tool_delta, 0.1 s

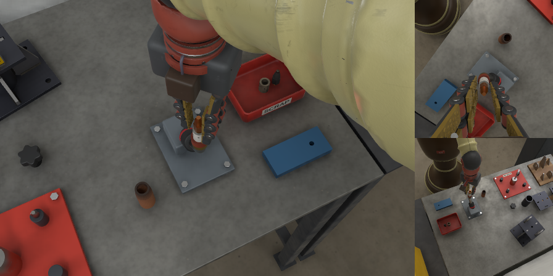R -18 542 290, -1 100 0, -93 -1 37, 23. Camera 714, -1 90 44, 100 1 0

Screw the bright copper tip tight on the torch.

R500500500500500500484
